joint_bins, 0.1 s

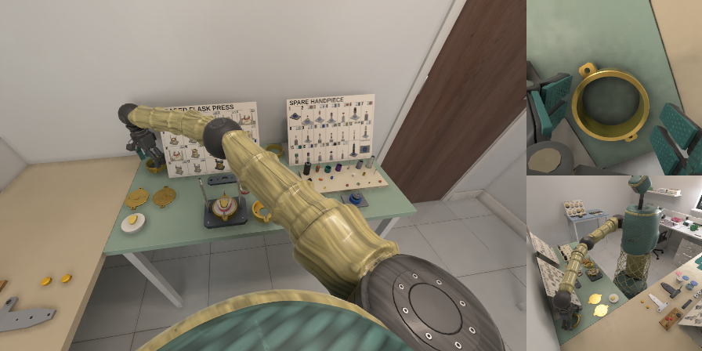R joints 88 4 79 33 98 82 -86, 1025 -29 819, -1 0 -100, 91 41 -1, 101. Torso joints 591. Base. Head -33 44. Camera 119 -45 1444, 60 -40 -70, -55 -83 0

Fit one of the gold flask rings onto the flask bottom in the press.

127 128 128 128 128 127 128 231 128 128 128 128 128 128
